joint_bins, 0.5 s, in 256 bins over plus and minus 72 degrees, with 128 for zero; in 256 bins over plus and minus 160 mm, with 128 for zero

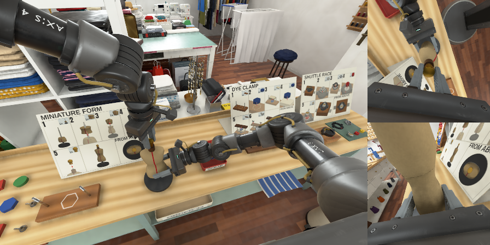R joints 67 31 -112 97 6 17 -121, 463 27 87, -1 96 -26, 100 1 0, 58. L joints 132 -4 -129 106 -39 30 -106, 463 23 264, 0 0 -100, -82 57 0, 24. Torso joints 806. Base. Camera 131 -18 656, 70 -16 -69, -22 -97 0

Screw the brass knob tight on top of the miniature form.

128 128 128 128 128 128 128 112 127 129 130 128 125 128 120 1 128 128 128 128
